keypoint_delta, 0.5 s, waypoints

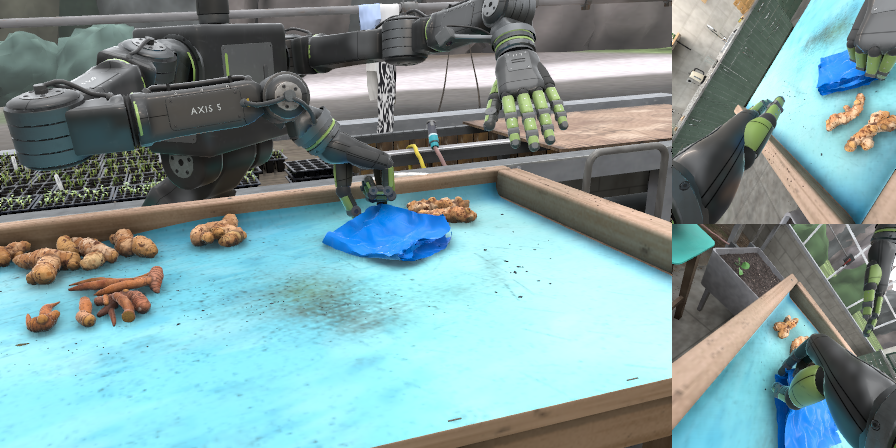R 41 265 847, 13 99 -11, 93 -9 34, 4, tips 15 31 124, 16 57 125, 6 44 72, -10 41 64, -21 40 57. L 264 172 881, 11 99 -2, 15 0 99, 29, tips 55 -104 75, 27 -143 97, 4 -153 102, -18 -145 98, -40 -123 85. Camera 1181, -1 31 95, 100 5 0

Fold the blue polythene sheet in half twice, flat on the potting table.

R501498499467504489531498513t500477500i499524501m500500502r500500502l500500502 L499500500501500495502500504i500499500m500501501r500500500l500501501
